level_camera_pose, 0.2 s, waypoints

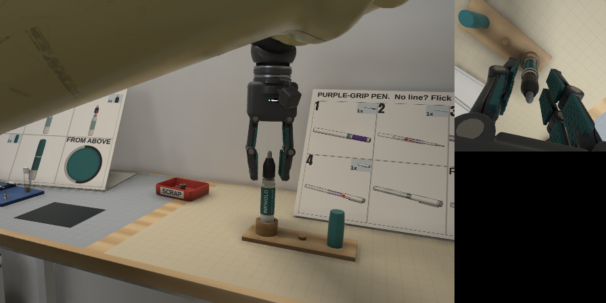R 76 139 619, 0 100 0, -100 0 1, 40. Camera 269, 0 18 98, 100 -2 0
R519535405500600500400500501040

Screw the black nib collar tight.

R519535405500600500400500493040
